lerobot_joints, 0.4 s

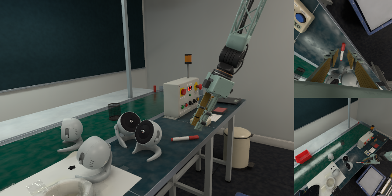R joints 22 48 109 68 24 49, 828 -192 84, 34 26 -90, -70 72 -6, 42. Torso joints 159. Base. Camera 453 665 441, 60 -76 -24, -79 -61 -5
{"j1.pos": 22.3, "j2.pos": 48.3, "j3.pos": 109.0, "j4.pos": 68.3, "j5.pos": 23.6, "j6.pos": 48.9, "grip.pos": 24, "t1.pos": 158.5, "forward.pos": 0.0, "left.pos": 0.0, "turn_left.pos": 0.0}

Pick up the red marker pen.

{"j1.pos": 22.3, "j2.pos": 51.2, "j3.pos": 108.6, "j4.pos": 74.5, "j5.pos": 22.6, "j6.pos": 42.7, "grip.pos": 24, "t1.pos": 158.4, "forward.pos": 0.0, "left.pos": -0.2, "turn_left.pos": 0.0}
